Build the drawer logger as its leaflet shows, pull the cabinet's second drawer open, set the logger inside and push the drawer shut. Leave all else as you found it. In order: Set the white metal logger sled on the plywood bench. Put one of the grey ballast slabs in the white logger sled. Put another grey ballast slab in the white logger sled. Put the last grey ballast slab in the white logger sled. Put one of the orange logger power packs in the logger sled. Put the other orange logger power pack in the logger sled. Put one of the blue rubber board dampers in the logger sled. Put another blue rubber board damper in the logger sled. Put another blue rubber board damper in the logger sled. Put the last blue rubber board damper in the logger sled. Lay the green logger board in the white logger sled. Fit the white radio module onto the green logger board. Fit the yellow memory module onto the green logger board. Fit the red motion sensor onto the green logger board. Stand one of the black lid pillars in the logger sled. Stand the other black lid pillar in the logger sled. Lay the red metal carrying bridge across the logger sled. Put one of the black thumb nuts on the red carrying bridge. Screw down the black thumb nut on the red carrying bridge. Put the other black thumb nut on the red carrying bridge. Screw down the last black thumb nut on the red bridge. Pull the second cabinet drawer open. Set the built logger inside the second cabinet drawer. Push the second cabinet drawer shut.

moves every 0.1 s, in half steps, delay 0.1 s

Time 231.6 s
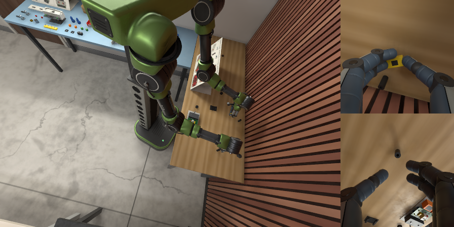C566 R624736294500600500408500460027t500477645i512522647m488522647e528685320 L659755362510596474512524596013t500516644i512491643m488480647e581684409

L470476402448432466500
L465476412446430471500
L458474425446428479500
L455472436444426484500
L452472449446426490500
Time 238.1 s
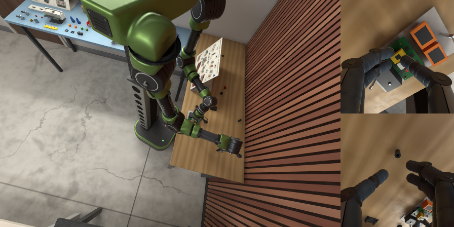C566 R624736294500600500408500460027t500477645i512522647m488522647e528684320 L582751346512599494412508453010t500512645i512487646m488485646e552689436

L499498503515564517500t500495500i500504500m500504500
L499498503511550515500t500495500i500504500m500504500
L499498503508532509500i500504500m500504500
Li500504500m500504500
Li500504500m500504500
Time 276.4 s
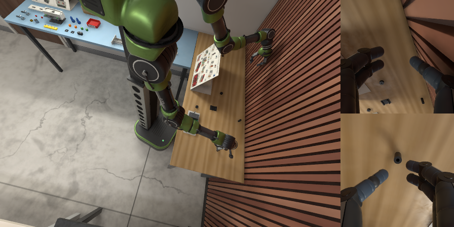C566 R624748295501600500400501494027t500477645i512522647m488522647e527672322 L705710464502600500577499436040t500528645i512472646m488472646e610657447

R501540486 Lt500511500
R502546487 Lt500511500
R502544492
R501540495
R501532497
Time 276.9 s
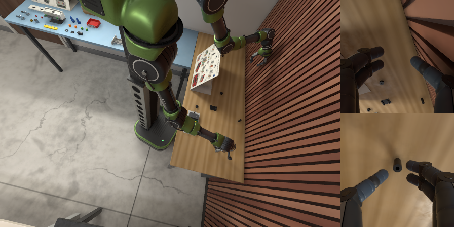C566 R624755293500600500400500493027t500477645i512522647m488522647e531671320 L705710464502600500577499436041t500530646i512472646m488472646e610657447

hold
hold
hold
Rt500504500i500495500m500495500
hold
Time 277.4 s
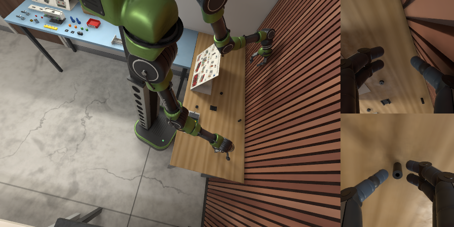C566 R624758293500600500400500494027t500477645i512522647m488522647e532671320 L705710464502600500577498436041t500530646i512472646m488472646e610657447

Rt500504500i500495500m500495500
Rt500504500i500495500m500494500 Lt500509499
Rt500504500i500495500m500495500
Rt500504500i500495500m500494500
Rt500504500i500495500m500495500 Lt500510500
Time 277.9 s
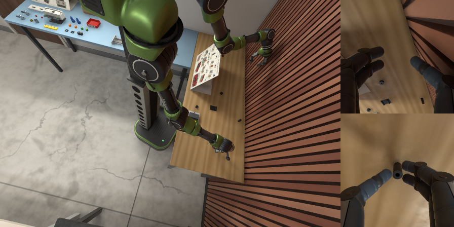C566 R624758293500600500400500494013t500484645i512514647m488514647e532671320 L705710464502600500577498436040t500529645i512472646m488472646e610657447

Rt500504500
Rt500502499i500498499m500498499
Rt500504498i500496498m500496498
Rt500506497i500495497m500494497
Ri500496498
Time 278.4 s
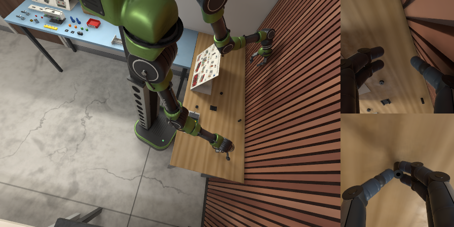C566 R624758293500600500400500494007t500487645i512510646m488510647e532671320 L705710464502600500577498436041t500530646i512472646m488472646e610657447

Ri500496499
hold
hold
hold
hold
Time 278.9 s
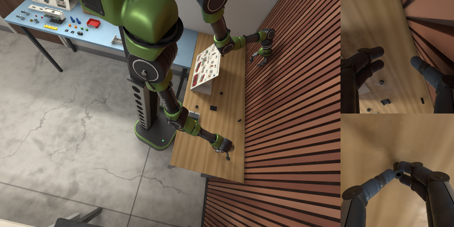C566 R624758293500600500400500494005t500487644i512510646m488510646e532671320 L705710464502600500577498436041t500530646i512472646m488472646e610657447

R503502498t500506498i500495498 Lt500509499
Rm500494498
hold
Lt500509500
R502502499
hold
Lt500509500
R502496499
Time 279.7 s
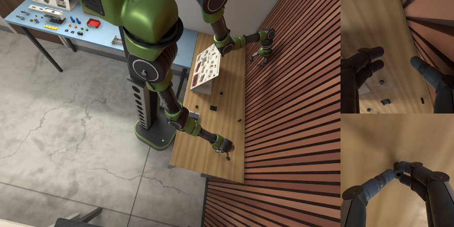C566 R624759293500600500400500494005t500488644i512510646m488510646e532670320 L705710464502600500577498436041t500529646i512472646m488472646e610657447

R502486499
R502474499
R502464499
R501468497
R501478497
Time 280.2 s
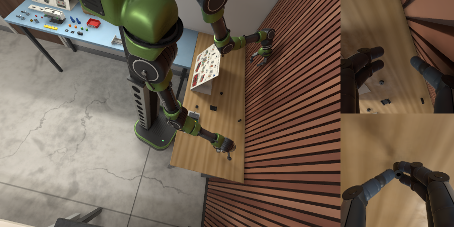C566 R624754293500600500400500493005t500488644i512510646m488510646e530671320 L705710464502600500577498436041t500530646i512472646m488472646e610657447

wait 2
R502500499 Lt500508499
hold
R498500501
R484498512501498502500
R464494526501496502500
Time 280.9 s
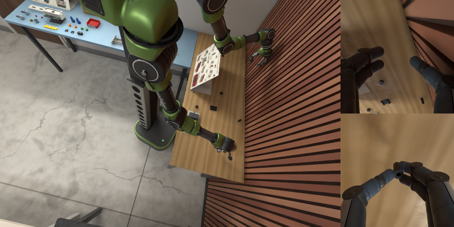C566 R624752293500600500400500494005t500488644i512510646m488510646e529672321 L705710464502600500577498436040t500528645i512472646m488472646e610657447

R431490548500492500500 Lt500510500
R400484568500490500500
R379482582500488500500
R370478590500486500500t500507498i500494498m500493498 Lt500510500
R365478590501486502500t500507497m500493497
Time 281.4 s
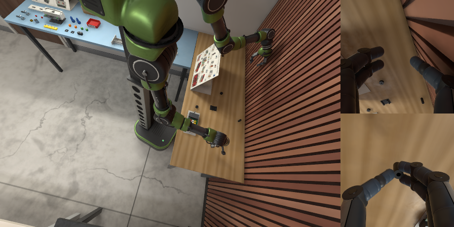C566 R610750302500600500401500489005t500488644i512510646m488510646e513676327 L705710464502600500577498436040t500529645i512472646m488472646e610657447

R363478590501484502500t500508497
R367480585501486502500
R376482582501486502500
R398490567501490502500
R424500549501492502500
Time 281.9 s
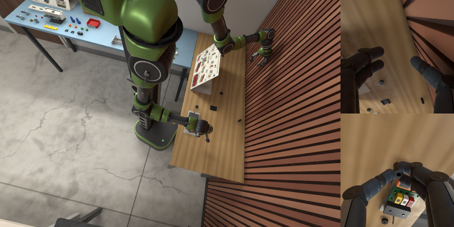C566 R580745322500600499402500478004t500488644i512509646m488509646e479674336 L705710464502600500577499436041t500529646i512472646m488472646e610657446

R456504528
hold
hold
hold
hold
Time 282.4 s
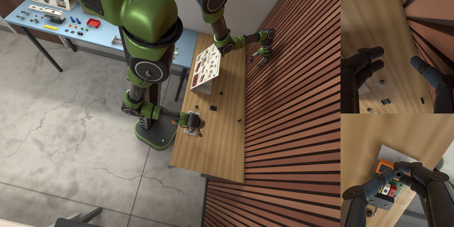C566 R573745327500600500403500475004t500488644i512509646m488509646e473673337 L705710464502600500577499436041t500529646i512472646m488472646e610657446

R497504502497500506500
R495506503495500512500 Lt500509499
R495504503494500510500
hold
hold
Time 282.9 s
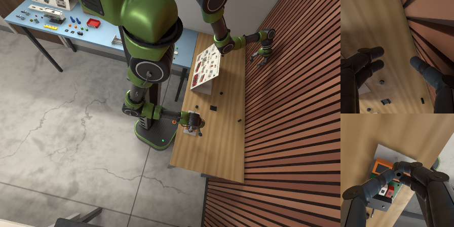C566 R571746327495600497403494475004t500488644i512509646m488509646e474673335 L705710464502600500577499436040t500529645i512472646m488472646e610657446

hold
hold
R503502498 Lt500510500
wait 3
R502504496
R504504495
R505504497501500502500
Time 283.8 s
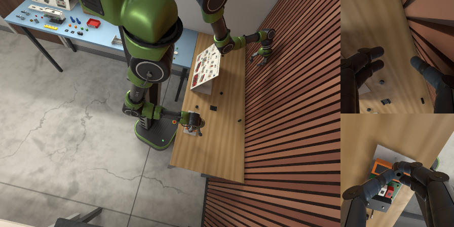C566 R571746327495600497403494475004t500488644i512509646m488509646e474673335 L705710464502600500577499436041t500529645i512472646m488472646e610657446

hold
hold
hold
R503504498499500503500 Lt500509500
R503506498498500504500
R502508499497500506500
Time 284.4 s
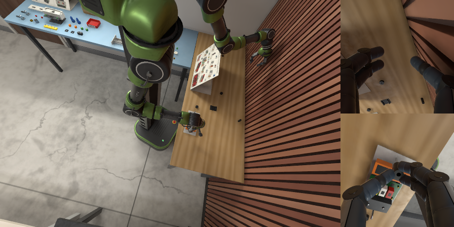C566 R572746327494600497403493475004t500488644i512509646m488509646e475673335 L705710464502600500577499436041t500530646i512472646m488472646e610657446

R502508499
hold
R502504499499500503500
hold
Lt500508499
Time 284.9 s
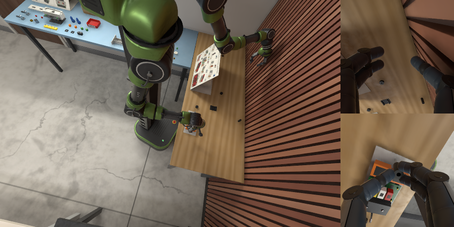C566 R572748327491600496403490476004t500488644i512509646m488509646e476674335 L705710464502600500577499436041t500530646i512472646m488472646e610657446

Lt500507499
hold
R502506499 Lt500508500
R502514499
R502524499
R503528498
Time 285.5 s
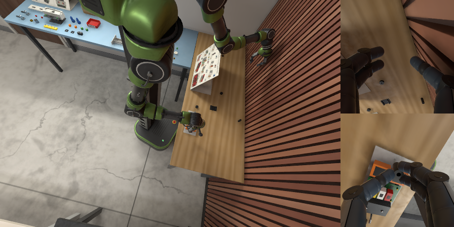C566 R572748327491599496404490476004t500488644i512509646m488509646e476674335 L705710464502600500577499436040t500529645i512472646m488472646e610657446

R503530498
R502530499
R502530499
R502528499t500507497i500493497
R503522498
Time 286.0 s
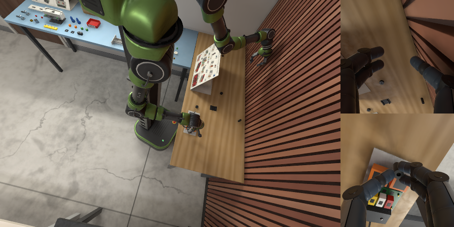C566 R572755327491599495404490476004t500488644i512509646m488509646e478674334 L705710464502600500577499436040t500529646i512472646m488472646e610657446

hold
hold
R502504499
R502502499
hold
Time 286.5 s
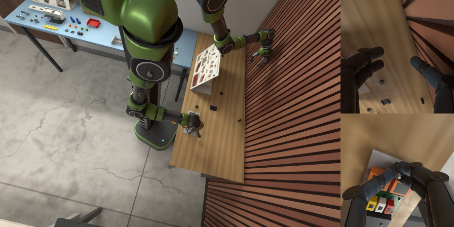C566 R572757327491599496404490476004t500488644i512509646m488509646e479674334 L705710464502600500577499436040t500529646i512472646m488472646e610657446

Rt500505498i500495498m500495498
Rt500502499i500498499m500498499
Rt500499500i500501500m500501500
Rt500498500i500502500m500502500
Rt500497500i500503500m500503500
Rt500497500i500504500m500504500 Lt500509500
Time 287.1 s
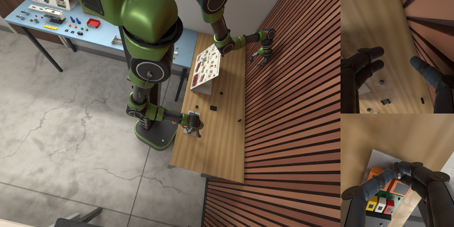C566 R572757327491599496404490476008t500486645i512511646m488511646e479674334 L705710464502600500577499436040t500529646i512472646m488472646e610657446

Rm500503500
Rt500499500i500504500m500504500
hold
R502494499 Lt500508499
R503484498
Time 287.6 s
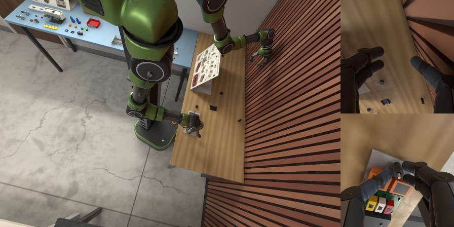C566 R572757327491599496404490476015t500484645i512516646m488516646e479674334 L705710464502600500577499436041t500530646i512472646m488472646e610657446

R503472498
R502462496t500499501
R501460497i500501500
R501464497t500499501
R502476499
